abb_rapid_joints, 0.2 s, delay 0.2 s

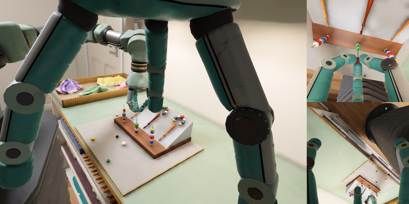R joints 120 42 -78 123 -99 129 96, 330 -170 360, 0 0 -100, -57 82 0, 142, tips 0 -82 147, 71 41 147, -71 41 147. L joints 102 61 -104 112 -118 103 -6, 442 328 139, -1 1 -100, 90 -43 -1, 7, tips 0 12 146, 10 -6 145, -10 -6 146. Torso joints 333. Base. Camera 299 -282 448, 29 87 -41, 95 -29 7
T_ROB_R: MoveAbsJ [120.1,41.7,-78.3,122.5,-99.3,128.8,96.3], vmax, fine, tool0;
T_ROB_R: g_MoveTo 142.1;
T_ROB_R: Set_thumb [0.0,-81.8,146.7];
T_ROB_R: Set_index [70.7,40.7,146.7];
T_ROB_R: Set_middle [-70.8,40.7,146.7];
T_ROB_L: MoveAbsJ [101.8,60.7,-103.7,112.3,-118.0,102.7,-6.5], vmax, fine, tool0;
T_ROB_L: g_MoveTo 6.8;
T_ROB_L: Set_thumb [0.0,11.7,146.1];
T_ROB_L: Set_index [9.9,-5.7,145.4];
T_ROB_L: Set_middle [-9.6,-5.7,145.7];
Set_torso [332.7];
Set_base [0.0,0.0,0.0];

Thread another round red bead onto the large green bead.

T_ROB_L: MoveAbsJ [101.0,60.7,-103.7,112.6,-118.4,102.2,-5.6], vmax, fine, tool0;
T_ROB_L: g_MoveTo 0.0;
T_ROB_L: Set_thumb [0.0,10.4,145.5];
T_ROB_L: Set_index [8.3,-4.7,144.7];
T_ROB_L: Set_middle [-7.0,-4.5,144.6];
Set_base [0.2,0.0,0.0];
